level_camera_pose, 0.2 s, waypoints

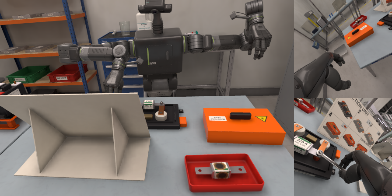R -168 405 776, -6 99 -12, -29 -14 -95, 9, tips 15 37 123, 23 61 125, 6 61 125, -10 43 56, -22 42 51. L 490 274 901, 0 100 0, 1 0 100, 58, tips 15 -10 124, 24 -83 125, 7 -83 125, -10 -41 66, -21 -39 59. Base. Camera 467, -4 46 89, 100 8 0
R458601444494599488471486405009t500500500i500500500m500500500r500500500l500500500 L622569475500600500501500600058t500500500i500500500m500500500r500500500l500500500 B500500500

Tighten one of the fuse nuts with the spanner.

R460602448491599489455486412000t501515494i499492497m499490495r500499500 L622569475500600500501500600059
